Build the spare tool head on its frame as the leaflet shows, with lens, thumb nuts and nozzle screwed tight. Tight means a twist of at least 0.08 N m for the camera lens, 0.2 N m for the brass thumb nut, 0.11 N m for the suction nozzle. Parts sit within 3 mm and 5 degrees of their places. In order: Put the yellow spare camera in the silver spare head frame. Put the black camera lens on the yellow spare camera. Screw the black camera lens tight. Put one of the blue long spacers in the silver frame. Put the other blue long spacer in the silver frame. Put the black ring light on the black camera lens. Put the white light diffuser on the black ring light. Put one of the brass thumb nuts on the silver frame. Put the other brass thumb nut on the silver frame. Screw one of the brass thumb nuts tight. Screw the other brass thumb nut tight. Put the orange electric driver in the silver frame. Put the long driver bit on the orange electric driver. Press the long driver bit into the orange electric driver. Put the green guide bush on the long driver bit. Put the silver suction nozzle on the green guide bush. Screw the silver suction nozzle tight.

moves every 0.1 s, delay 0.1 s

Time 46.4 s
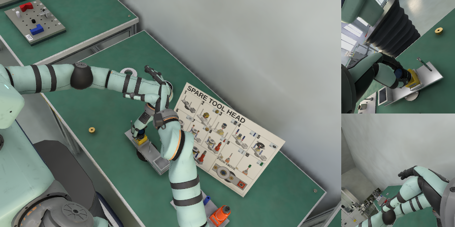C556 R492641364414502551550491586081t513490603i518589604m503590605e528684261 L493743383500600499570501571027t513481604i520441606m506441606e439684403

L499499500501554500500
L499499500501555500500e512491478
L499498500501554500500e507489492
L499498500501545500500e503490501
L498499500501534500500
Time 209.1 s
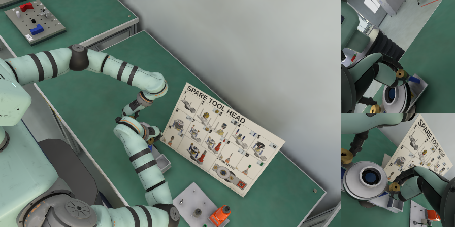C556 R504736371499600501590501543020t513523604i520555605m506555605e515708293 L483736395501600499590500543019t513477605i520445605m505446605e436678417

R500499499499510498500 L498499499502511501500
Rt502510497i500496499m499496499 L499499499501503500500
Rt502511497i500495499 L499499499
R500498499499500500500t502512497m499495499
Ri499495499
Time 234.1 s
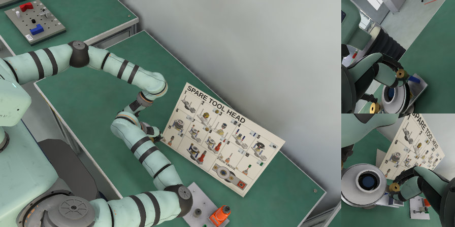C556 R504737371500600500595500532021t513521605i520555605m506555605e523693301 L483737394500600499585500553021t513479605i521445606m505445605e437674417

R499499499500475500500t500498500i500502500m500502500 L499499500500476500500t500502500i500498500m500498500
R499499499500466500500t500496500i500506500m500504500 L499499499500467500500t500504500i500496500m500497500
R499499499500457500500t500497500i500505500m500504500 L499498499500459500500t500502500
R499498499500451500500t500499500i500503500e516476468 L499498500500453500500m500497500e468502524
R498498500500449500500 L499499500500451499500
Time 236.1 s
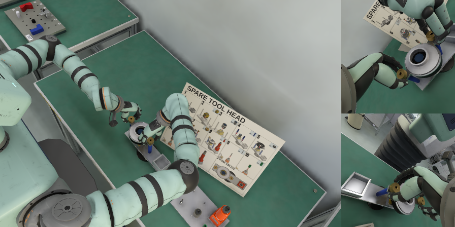C556 R503737371500600501410500456030t513518605i520561606m506560605e524676314 L483737395500600499417499444030t513482605i520440606m505440605e408685432

hold
hold
R499498499500500499500 L499499499500500500500
hold
hold
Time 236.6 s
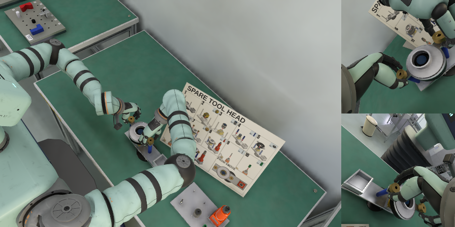C556 R503737371500600500416500446030t513518605i520561606m506560605e522676316 L483737395500600500423500436030t513482605i520440606m505440605e411687431

Rt500506500i500494500m500496501 Lt500494500i500506500m500505500
hold
Rt500506500i500494500m500495500 Lt500494500i500506500m500505500
Rt500501500i500494500m500494500 Lt500499500i500504500m500505500
R499499499i500499500m500494500 Li500501500m500505500
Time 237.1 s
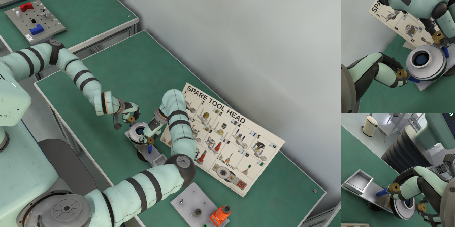C556 R503737371500600500416500446022t513521605i520556606m506556606e522676316 L483737395500600500423500436021t513479605i521444606m505445606e411687431

Rt500505499i500498499m500498499 Lt500495499i499504499m500502499
Rt501510498i500496499m500498498 Lt501490498i499505498m500502498
Rt501514496i499494498m499496497 Lt501487497i499507498m500504498
R499499499500506500500 L499498499500505500500m500505498
R499499499500516500500t501513497i499493498m500494498 L499498499500515500500i499507498
R499499499501527500500 L500499499500527500500
R499498499501538500500e514502471 L500499499500537500500
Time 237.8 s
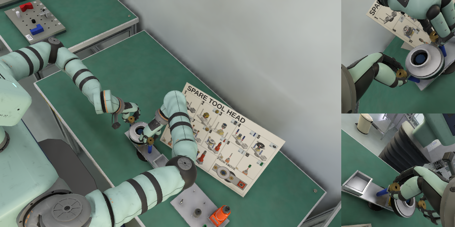C556 R503737371500600500410500456019t512523605i520555605m505555605e523676314 L483737395500600500417500444019t513478605i521445606m505446605e408686432

R499499499500545500500 L500498499500544500500
R499499499500548500500 L499499499499547500500
R499499499501549501500 L499499499499548500500
R500499499501548501500 L499499498499547500500
R500499499501548500500e508488470 L499499499499545500500
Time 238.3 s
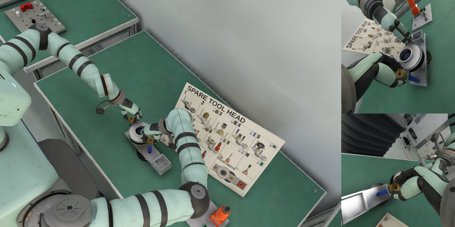C556 R503737371501600499407501537019t512522605i521554605m506554605e531677295 L483737394499600501402499522019t512477605i521446605m505445605e401674438

R500499499501548500500 L500499500500545500500
R500499499501547500500 L500498500500546499500
R499500499500546500500 L499498499499547500500
R499500499500547500500 L499499498499547500500
R500499499501549500500t504513496 L499499498500547500500
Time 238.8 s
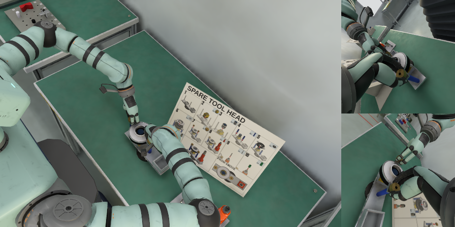C556 R503737371500600499471501596019t511523605i521554605m506555605e534670284 L483737395500600501453499588019t513477605i521446605m505446605e408672436

R500499499501550499500 L499498498500548500500
R500499499501551499500 L498499498500549500500
R500499499501551499500 L498499498501549500500
R500499499500550499500 L498499499501549500500
R499499499499548498500 L498499499501546500500e532493475
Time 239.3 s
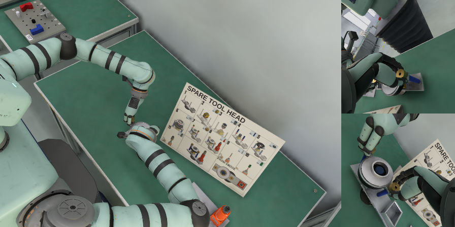C556 R504737371498600500560501580019t513523605i521555605m506555605e530684289 L483737394501600499540501591019t513478605i521446605m505446605e426675426

R499499500499540498500 L499498499502538500500
R499498500499529498500 L499498499502529501500
R500498500499515498500 L499498499502515501500
hold
L498499500501501500500
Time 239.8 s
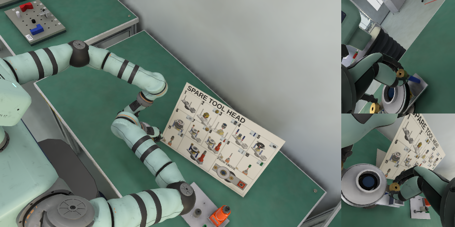C556 R504737371499600500596501529019t513522605i521554605m506554605e524690302 L483737394500600499585501552019t514478605i521446605m505446605e437673417

hold
hold
R500498499500498500500t501509498i499496499m500497499 L499498500500499500500t499492498i499504499m500502499
R499498499500496500500t500502500i500499500m500499500 L499498500500496500500t500498500i500501500m500501500
R499498499500491500500t500499500i500501500m500501500 L499499500501491500500t500501500i500499500m500499500
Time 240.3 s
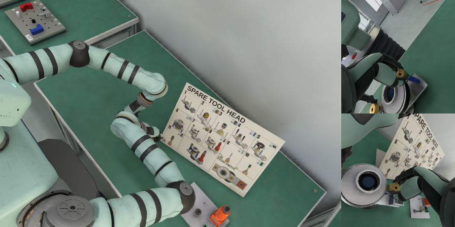C556 R504737371500600500595500530020t513522605i521554605m506554605e524690302 L483737394500600499586500552019t514478605i521446605m505446605e437673417

R499499499500484500500t500499500i500502500m500502500 L499499499501484500500t500502500i500499500m500499500
R499499499500474500500t500498500i500502500m500503500e509493481 L499498499500475500500t501502500i500498500m500498500
R499499499500464500500t500498500i500502500m500503500 L499498500500466499500t501503500i500497500m500498500
R499498500500455500500t500496500i500504500m500504500 L499499500500457499500t500504500i500495500m500495500
R499498500500450500500t499498500 L499499500499452500500t499502500i499496500
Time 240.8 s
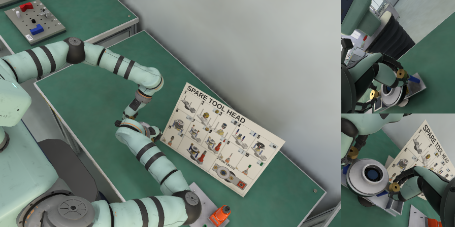C556 R504737371500600499576501565025t514520605i521557606m506557605e528687294 L483737394500600501560500580024t514481605i521443606m505444605e431674423

R499498499501447500500e512474473 L498498500499450500500
R499499499500447501500 L498498500500450499500
R499498499500450501500i499500500 L499499500500452499500t500499500e466494519
R499497500501453501500 L499499500499454499500
R501498500500455501500 L499499500499456499500
